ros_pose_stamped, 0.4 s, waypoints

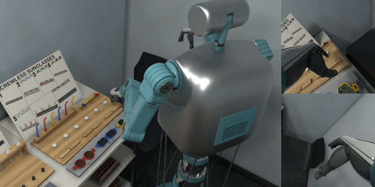R 485 -201 309, 0 0 -100, 100 0 0, 96, tips 15 -12 123, 21 106 124, 4 106 125. L 444 220 55, 3 -5 -100, -87 -49 -1, 37, tips 16 -12 125, 15 -85 125, 6 -44 74. Base. Camera -757 772 1264, 66 -38 -65, -45 -89 7
right_pose: {position: {x: 0.4850, y: -0.2011, z: 0.3088}, orientation: {x: 0.707, y: 0.707, z: 0.000, w: 0.000}}
right_gripper: {position: 0.0960}
right_thumb: {thumb_x: 0.0150, thumb_y: -0.0119, thumb_z: 0.1231}
right_index: {index_x: 0.0212, index_y: 0.1056, index_z: 0.1243}
right_middle: {middle_x: 0.0040, middle_y: 0.1061, middle_z: 0.1253}
left_pose: {position: {x: 0.4437, y: 0.2205, z: 0.0546}, orientation: {x: 0.863, y: -0.504, z: 0.028, w: 0.014}}
left_gripper: {position: 0.0366}
left_thumb: {thumb_x: 0.0155, thumb_y: -0.0125, thumb_z: 0.1246}
left_index: {index_x: 0.0152, index_y: -0.0847, index_z: 0.1255}
left_middle: {middle_x: 0.0065, middle_y: -0.0435, middle_z: 0.0743}
base: {forward: 0.0000, left: 0.0000, turn_left: 0.000}

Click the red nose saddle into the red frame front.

right_pose: {position: {x: 0.4853, y: -0.2011, z: 0.3088}, orientation: {x: 0.707, y: 0.707, z: 0.000, w: 0.000}}
left_pose: {position: {x: 0.5373, y: 0.2684, z: 0.0607}, orientation: {x: 0.865, y: -0.499, z: 0.043, w: 0.017}}
left_gripper: {position: 0.0213}
left_thumb: {thumb_x: 0.0155, thumb_y: -0.0195, thumb_z: 0.1246}
left_index: {index_x: 0.0152, index_y: -0.0738, index_z: 0.1255}
left_middle: {middle_x: 0.0065, middle_y: -0.0435, middle_z: 0.0736}
